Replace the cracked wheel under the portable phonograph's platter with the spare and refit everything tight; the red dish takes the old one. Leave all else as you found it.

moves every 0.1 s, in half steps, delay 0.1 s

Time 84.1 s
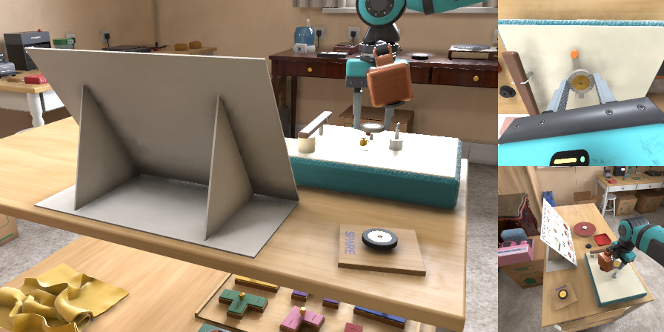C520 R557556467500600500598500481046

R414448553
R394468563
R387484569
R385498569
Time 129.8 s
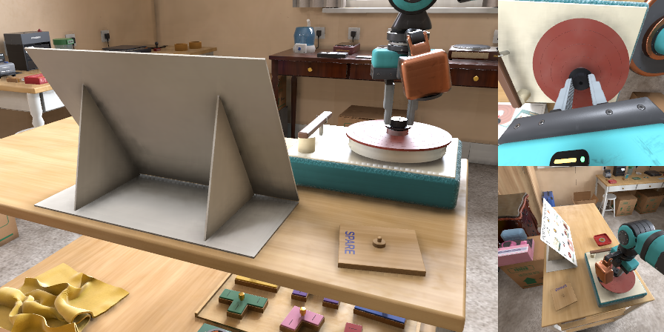C520 R566551454500600500597500475028

R502498499500628500500
R502498499500630500500
R501498499500630500500
R503498500500630500500
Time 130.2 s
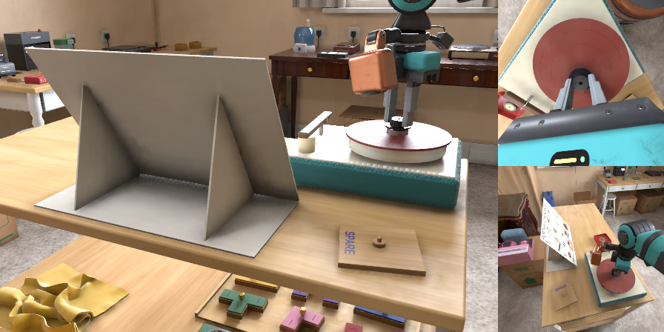C520 R566551454500600500543500410028

R503498499499628502500
R502498499500628502500
R502498498500628500500
R504498497500630500500
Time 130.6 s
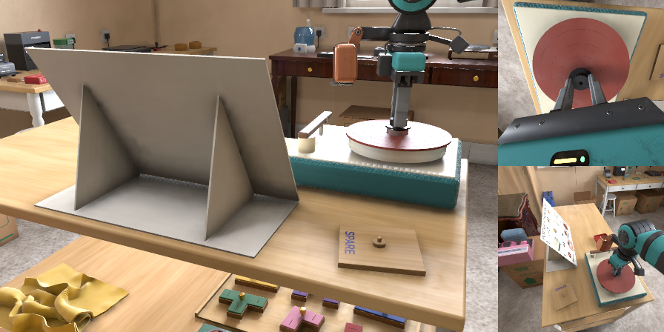C520 R566551454500600500467500406028

R504498499500630500500
R503498498500630500500
R503498497500628500500
R502498497500628500500
